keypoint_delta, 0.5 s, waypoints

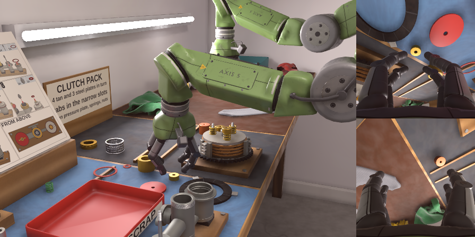R 144 250 1172, 0 100 0, -81 0 -59, 126, tips 18 -74 147, 18 74 146, -18 74 146, -18 -74 147. L -18 359 799, -6 96 28, -98 0 -19, 34, tips 18 25 147, 18 -25 147, -18 -24 146, -18 25 147. Base. Camera 391, 0 29 96, 100 1 0

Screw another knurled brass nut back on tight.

R500500500t500500500i500500500m500499501r500500500 L494500530514510436514509436t500499500i500500500m500500500r500500500
